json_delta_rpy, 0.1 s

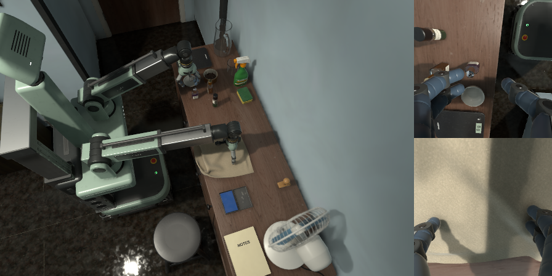R 667 -254 830, 0 1 -100, 4 100 1, 119, tips 0 -68 146, 12 67 147, -12 67 147. L 546 114 994, 2 0 -100, -100 0 -2, 51, tips 0 34 146, 12 -33 146, -12 -33 146. Camera 397 -777 2134, 12 43 -89, 96 -27 0

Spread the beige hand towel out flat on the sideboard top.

{"right": {"position": {"x": -0.2, "y": -0.4, "z": -3.9}}}
